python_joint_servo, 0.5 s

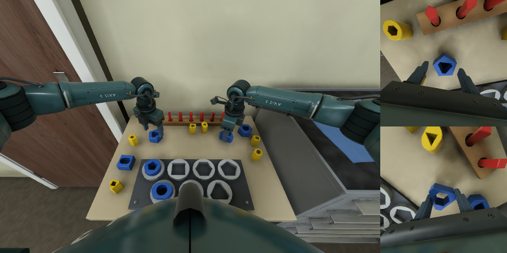R joints 80 33 -93 84 -98 81 -11, 517 -160 48, 1 0 -100, 89 -46 1, 52. L joints 88 30 -104 80 -89 74 22, 529 160 51, 0 0 -100, -47 -88 0, 72. Torso joints 380. Base. Head 0 46. Camera 110 0 510, 70 0 -72, 0 -100 0
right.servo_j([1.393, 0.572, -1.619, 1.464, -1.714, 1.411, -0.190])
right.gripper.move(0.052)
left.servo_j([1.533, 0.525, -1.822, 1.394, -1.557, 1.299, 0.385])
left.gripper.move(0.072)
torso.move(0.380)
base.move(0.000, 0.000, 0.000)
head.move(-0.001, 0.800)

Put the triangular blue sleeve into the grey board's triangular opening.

right.servo_j([1.401, 0.687, -1.638, 2.007, -1.771, 1.471, -0.021])
right.gripper.move(0.042)
left.servo_j([1.533, 0.526, -1.823, 1.395, -1.557, 1.299, 0.385])
